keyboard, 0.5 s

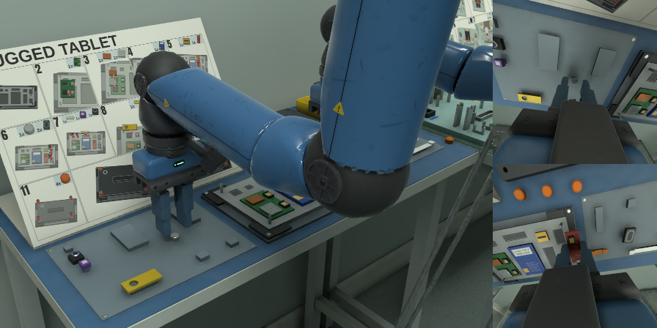R 164 432 933, 0 100 1, 78 -1 63, 23. L -108 452 700, 0 100 0, 77 0 63, 26. Base. Camera 487, 0 45 89, 100 0 0

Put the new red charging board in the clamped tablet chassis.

R> a24 f12 s65 x23
